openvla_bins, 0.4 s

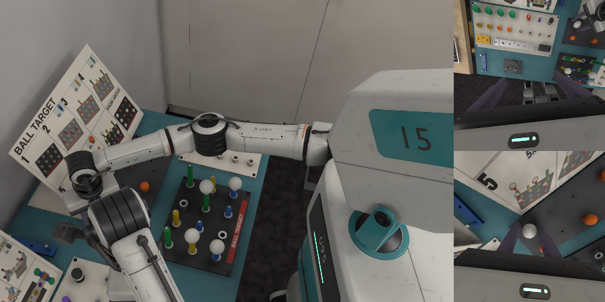R -342 192 1169, -6 60 80, 86 -37 35, 52. L -147 237 730, -6 60 80, -4 -80 60, 128. Camera 1949, 6 -60 -80

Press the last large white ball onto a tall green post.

128 128 128 128 128 128 24 128 128 128 128 128 128 255
